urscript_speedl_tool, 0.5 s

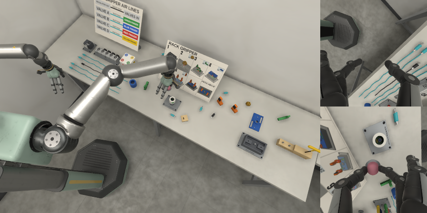R 15 1042 572, 1 100 0, -71 1 -70, 22, tips 0 -22 145, 23 82 144, 0 17 146, -23 82 144. L -724 1050 647, -1 100 -1, -8 1 100, 54, tips 0 36 145, 23 -102 129, 0 -35 146, -23 -102 129. Base. Camera 1178, -4 92 38, 100 4 0

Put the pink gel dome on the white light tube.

speedl(in_tool([0.003, -0.003, 0.002, 0.00, 0.00, 0.00]), a=5) # right
rq_move(241) # right
set_thumb([0.000, 0.000, 0.000]) # right
set_index([0.000, 0.000, 0.000]) # right
set_middle([0.000, 0.000, 0.000]) # right
set_ring([0.000, 0.000, 0.000]) # right
speedl(in_tool([-0.004, -0.001, 0.000, 0.00, 0.00, 0.00]), a=5) # left
rq_move(145) # left
set_thumb([0.000, 0.000, 0.000]) # left
set_index([0.000, 0.000, 0.000]) # left
set_middle([0.000, 0.000, 0.000]) # left
set_ring([0.000, 0.000, 0.000]) # left
set_base([0.001, -0.001, -0.001])
